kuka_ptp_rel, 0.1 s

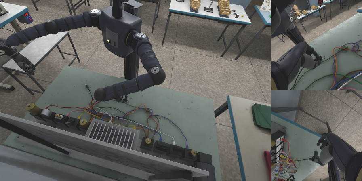R joints 86 29 -81 28 -65 99 -102, 656 -242 153, -24 91 -34, 9 -33 -94, 10, tips 18 29 107, 18 65 108, 6 43 74, -10 41 66, -22 40 59. L joints 102 57 -117 99 -61 111 61, 365 360 103, -17 29 -94, 96 25 -10, 4, tips 14 -33 125, 16 -60 125, 7 -45 63, -10 -43 56, -22 -41 51. Torso joints 652. Base. Camera 684 677 862, -46 -34 -82, -65 76 5

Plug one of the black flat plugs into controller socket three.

R: PTP_REL {A1 0.11, A2 0.06, A3 0.01, A4 0.11, A5 0.01, A6 0.08, A7 0.11}
L: PTP_REL {A1 1.23, A2 -0.72, A3 -1.02, A4 0.09, A5 -0.68, A6 0.77, A7 -2.34}
L: GRIP(0.0)
SET_torso({t1 -1.2})
